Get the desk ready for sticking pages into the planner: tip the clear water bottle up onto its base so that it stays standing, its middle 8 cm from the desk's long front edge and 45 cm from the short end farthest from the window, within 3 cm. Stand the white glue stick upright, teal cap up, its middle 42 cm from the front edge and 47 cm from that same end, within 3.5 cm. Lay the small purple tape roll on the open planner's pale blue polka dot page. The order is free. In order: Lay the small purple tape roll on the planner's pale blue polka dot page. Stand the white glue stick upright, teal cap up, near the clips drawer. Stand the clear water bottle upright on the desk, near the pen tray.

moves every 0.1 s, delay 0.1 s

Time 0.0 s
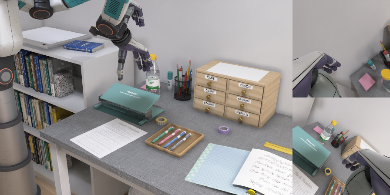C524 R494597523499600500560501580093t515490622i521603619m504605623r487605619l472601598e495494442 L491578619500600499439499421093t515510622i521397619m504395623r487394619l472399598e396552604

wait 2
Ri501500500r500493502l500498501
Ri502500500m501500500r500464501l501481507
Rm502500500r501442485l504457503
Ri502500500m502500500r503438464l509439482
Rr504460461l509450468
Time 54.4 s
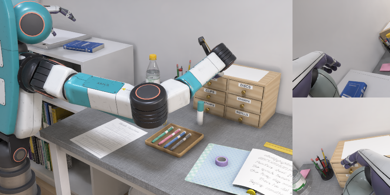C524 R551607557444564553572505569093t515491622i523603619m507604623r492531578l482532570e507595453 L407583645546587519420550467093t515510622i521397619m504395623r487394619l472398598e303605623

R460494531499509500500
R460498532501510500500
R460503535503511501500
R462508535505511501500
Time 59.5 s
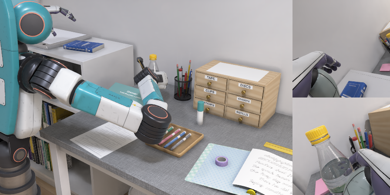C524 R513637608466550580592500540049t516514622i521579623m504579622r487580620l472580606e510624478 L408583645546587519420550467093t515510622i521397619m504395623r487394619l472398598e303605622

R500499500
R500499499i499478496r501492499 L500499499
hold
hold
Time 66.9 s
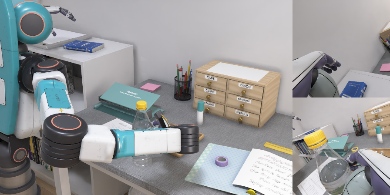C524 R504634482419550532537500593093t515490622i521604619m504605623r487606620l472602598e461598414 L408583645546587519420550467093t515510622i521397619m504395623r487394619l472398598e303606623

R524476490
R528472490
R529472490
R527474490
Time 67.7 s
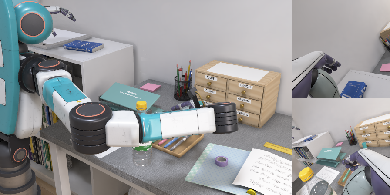C524 R524615475419550532537500593093t515490622i521604619m504605623r487606620l472602598e475594420 L407583645546587519420550467093t515510622i521397619m504395623r487394619l472398598e303606622

L500500500
L501500500
hold
hold
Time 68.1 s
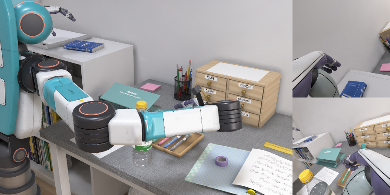C524 R525614474419550532537500593093t515490622i521604619m504605623r487606620l472602598e476594421 L408583645546587518420550467093t515510622i521397619m504395623r487394619l472398598e303606623

hold
hold
hold
hold
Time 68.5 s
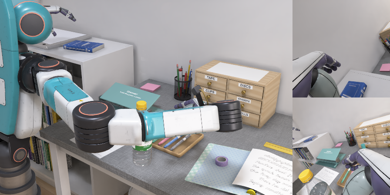C524 R525614474419550532537500593093t515490622i521604619m504605623r487606620l472602598e476594421 L408583645546587518420550467093t515510622i521397619m504395623r487394619l472398598e303606623

hold
hold
hold
hold
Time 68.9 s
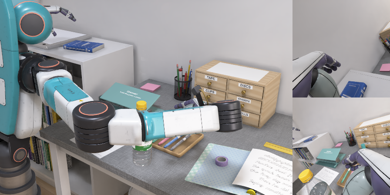C524 R525614474419550532537500593093t515490622i521604619m504605623r487606620l472602598e476594421 L408583645546587518420550467093t515510622i521397619m504395623r487394619l472398598e303606623

done
